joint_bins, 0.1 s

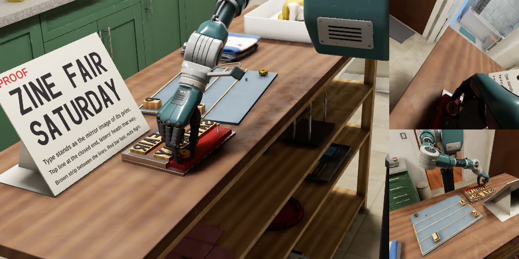R joints 77 18 -111 110 53 -37 25, 360 153 37, 0 0 -100, 14 99 0, 21, tips 14 22 124, 15 72 126, 7 44 74, -10 40 66, -21 39 60. Torso joints 779. Base. Camera -291 1236 664, 45 -79 -41, -88 -48 -5

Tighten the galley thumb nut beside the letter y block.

136 125 120 124 145 139 111 56 128 128 128 128 128 128 128 128 128 128 128 128 128 128 128 130 128 128 128
